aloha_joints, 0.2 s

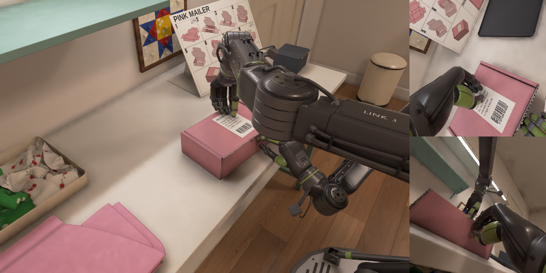R joints 18 6 -75 89 88 95 -89, 440 -22 55, 90 -35 -27, 25 -10 96, 8, tips 15 35 124, 21 58 125, 4 58 126, -12 59 121, -28 61 110. L joints 89 0 -95 55 89 -66 10, 560 -68 94, -21 22 -95, -66 69 30, 9, tips 15 -34 125, 21 -58 125, 4 -59 125, -13 -60 122, -28 -62 109. Torso joints 343. Base. Camera 274 599 596, 38 -67 -64, -87 -50 0
[1.560, 0.003, -1.662, 0.961, 1.562, -1.154, 0.166, 0.10, 0.015, -0.034, 0.125, 0.021, -0.058, 0.125, 0.004, -0.059, 0.125, -0.013, -0.060, 0.122, -0.028, -0.062, 0.109, 0.314, 0.112, -1.309, 1.550, 1.534, 1.661, -1.561, 0.08, 0.015, 0.035, 0.124, 0.021, 0.058, 0.125, 0.004, 0.058, 0.126, -0.012, 0.059, 0.121, -0.028, 0.061, 0.110, 0.343, 0.000, 0.000, 0.000]

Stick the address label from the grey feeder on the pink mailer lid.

[1.556, 0.005, -1.666, 0.965, 1.559, -1.153, 0.167, 0.11, 0.015, -0.034, 0.125, 0.021, -0.061, 0.126, 0.004, -0.059, 0.126, -0.013, -0.060, 0.122, -0.028, -0.062, 0.109, 0.314, 0.112, -1.308, 1.549, 1.535, 1.661, -1.561, 0.08, 0.015, 0.036, 0.124, 0.021, 0.059, 0.125, 0.004, 0.058, 0.125, -0.012, 0.059, 0.121, -0.028, 0.061, 0.110, 0.343, 0.000, 0.000, 0.000]
